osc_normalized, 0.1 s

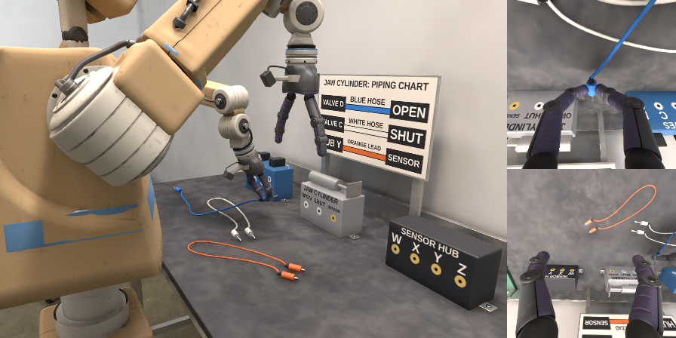R 404 -67 290, 0 0 -100, 0 100 0, 126, tips 0 -74 146, 0 74 147. L 504 234 72, 43 4 -90, -9 100 0, 8, tips 0 13 146, 0 -12 146. Base. Camera -28 -675 426, 46 85 -25, 88 -48 1

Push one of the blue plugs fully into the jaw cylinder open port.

[0.000, 0.000, 0.000, 0.000, 0.000, 0.000, -1.00, 0.000, 0.000, 0.000, 0.000, 0.000, 0.000, 0.035, -0.081, -0.012, -0.001, 0.000, -0.026, 1.00, 0.000, 0.000, 0.000, 0.000, 0.000, 0.000, 0.000, 0.000, 0.000]
